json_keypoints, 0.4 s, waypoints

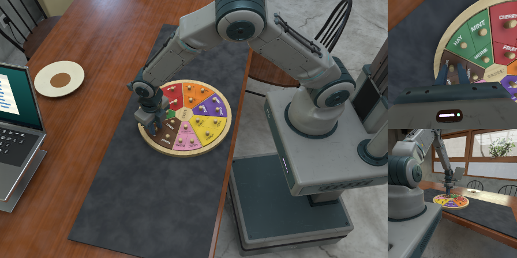R 554 -74 773, 0 0 -100, -72 -70 0, 24. Base. Camera 499 556 1661, -7 -56 -82, -99 13 -1
{"arm": {"points": [553.6, -74.2, 892.6, 569.7, -58.5, 772.7, 537.9, -89.5, 772.6]}, "base": [0.0, 0.0, 0.000]}

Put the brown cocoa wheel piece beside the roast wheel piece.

{"arm": {"points": [554.0, -74.4, 950.7, 586.5, -43.0, 830.9, 522.4, -105.4, 830.6]}}
